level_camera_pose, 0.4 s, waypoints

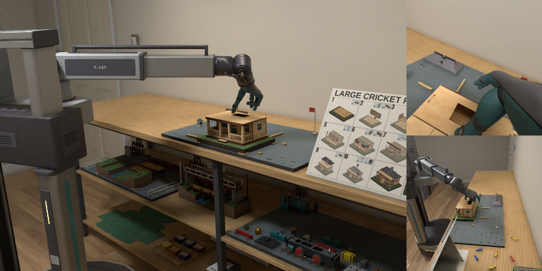R 144 407 1816, -29 93 22, 73 6 68, 93, tips 17 -10 122, 24 103 119, 6 105 123, -8 31 78, -18 32 70. Base. Camera 550, -1 27 96, 100 5 0
R536602704471593522573506568093t500500500i500500500m500500500r500500500l500500500 B500500500

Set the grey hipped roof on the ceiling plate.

R536599710473594520573506568091t498504500i500496501m500495500r500500499
